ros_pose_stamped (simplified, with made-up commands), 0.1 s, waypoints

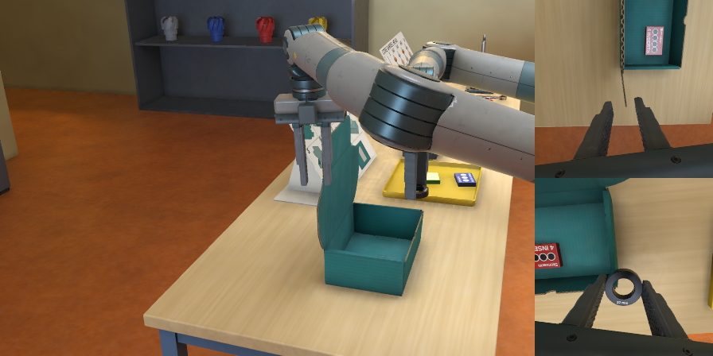R 459 -103 909, -1 -1 -100, -23 -97 1, 55. L 611 202 1046, -5 0 -100, -99 -13 5, 35. Base. Camera 282 1271 1511, 35 -86 -38, -93 -35 -5
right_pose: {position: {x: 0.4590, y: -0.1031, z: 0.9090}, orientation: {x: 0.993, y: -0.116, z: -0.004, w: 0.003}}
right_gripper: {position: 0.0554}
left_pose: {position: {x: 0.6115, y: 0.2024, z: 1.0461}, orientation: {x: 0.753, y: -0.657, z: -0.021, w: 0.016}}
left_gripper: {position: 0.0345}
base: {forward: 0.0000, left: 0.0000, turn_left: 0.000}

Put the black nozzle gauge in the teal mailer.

right_pose: {position: {x: 0.4762, y: -0.0385, z: 0.9001}, orientation: {x: 0.997, y: -0.071, z: 0.000, w: 0.000}}
right_gripper: {position: 0.0473}
left_pose: {position: {x: 0.6109, y: 0.2020, z: 1.0463}, orientation: {x: 0.754, y: -0.657, z: -0.022, w: 0.016}}
